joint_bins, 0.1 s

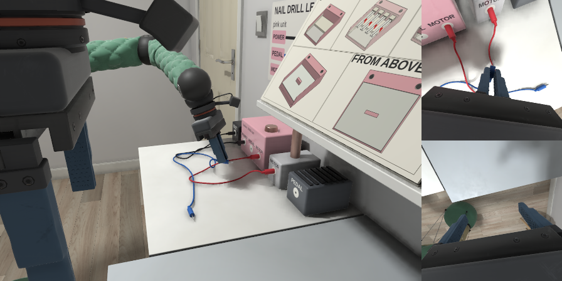R joints -66 82 94 116 100 -116 21, 475 -665 279, 0 0 -100, 0 -100 0, 110. L joints 95 18 -97 103 -104 70 -125, 743 -172 74, 30 -22 -93, -57 -82 1, 10. Torso joints 511. Base. Camera 531 -870 411, 23 90 -37, 97 -25 -1

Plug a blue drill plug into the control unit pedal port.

128 128 128 128 128 128 128 255 129 132 127 126 126 134 146 0 128 128 128 128
